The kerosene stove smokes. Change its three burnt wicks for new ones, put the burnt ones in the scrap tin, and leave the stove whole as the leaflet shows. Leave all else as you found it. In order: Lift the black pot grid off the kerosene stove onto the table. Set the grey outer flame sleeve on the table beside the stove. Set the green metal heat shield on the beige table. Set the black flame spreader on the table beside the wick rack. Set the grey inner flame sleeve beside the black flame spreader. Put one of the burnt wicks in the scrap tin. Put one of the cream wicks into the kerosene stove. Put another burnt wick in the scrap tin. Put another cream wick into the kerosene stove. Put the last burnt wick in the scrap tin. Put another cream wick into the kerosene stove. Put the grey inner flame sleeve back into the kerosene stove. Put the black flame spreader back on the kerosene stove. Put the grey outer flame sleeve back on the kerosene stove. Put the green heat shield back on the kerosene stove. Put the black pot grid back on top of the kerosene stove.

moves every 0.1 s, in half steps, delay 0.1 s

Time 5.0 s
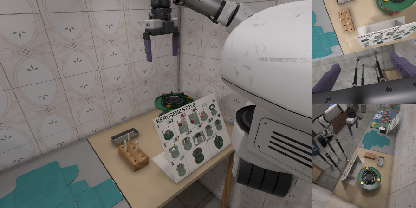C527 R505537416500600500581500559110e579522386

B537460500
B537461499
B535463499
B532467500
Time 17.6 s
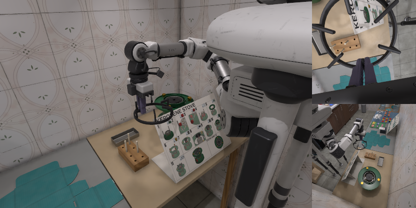C527 R481587399500600500559500419005e560540445

R471500406e407506491
R470514408e410502483
R472534417e410516483
R478560438e424542495
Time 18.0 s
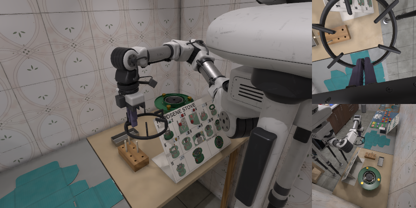C527 R474589379500600500559500419005e541539443

R485582465e448548501
R491592485
R498594496
R503596500
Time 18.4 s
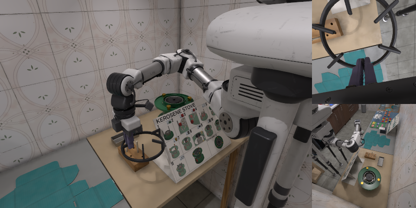C527 R471607372500600500559500419005e528548442

R502592501
R502576501
R502556501
R502528501
